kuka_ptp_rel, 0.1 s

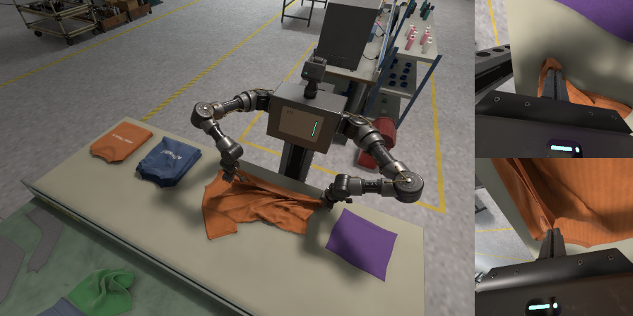R joints 102 28 -117 109 -77 21 -102, 420 -248 937, -34 -10 -93, 94 -5 -34, 3. L joints 92 44 -116 131 -66 3 84, 313 256 883, -29 -10 -95, 96 -1 -29, 2. Torso joints 758. Base. Camera 1207 170 2016, -62 -31 -72, -46 89 2

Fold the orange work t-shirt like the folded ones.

R: PTP_REL {A1 -0.13, A2 -1.50, A3 -2.20, A4 -2.59, A5 1.67, A6 1.43, A7 -1.01}
R: GRIP(4.3)
L: PTP_REL {A1 -0.23, A2 -0.99, A3 -0.20, A4 -1.39, A5 -0.35, A6 0.99, A7 -0.73}
L: GRIP(1.6)
